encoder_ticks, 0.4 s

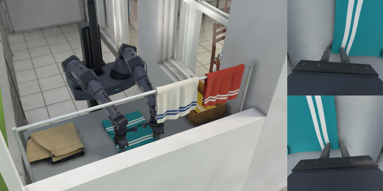R joints -8 78 -3 47 -21 59 109, 644 -97 815, 0 -1 -100, 100 0 0, 32. L joints -18 80 -38 50 21 57 -92, 643 134 818, 0 -1 -100, -100 0 0, 31. Torso joints 568. Base. Camera 1794 -497 2143, -72 34 -60, 43 90 0
1955,2938,2019,2581,1813,2724,3286,32,1841,2958,1621,2622,2284,2700,996,31,568,0,0,2048

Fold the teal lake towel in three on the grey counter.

1956,2943,2018,2578,1813,2723,3286,22,1844,2962,1621,2616,2284,2701,997,23,567,0,0,2048
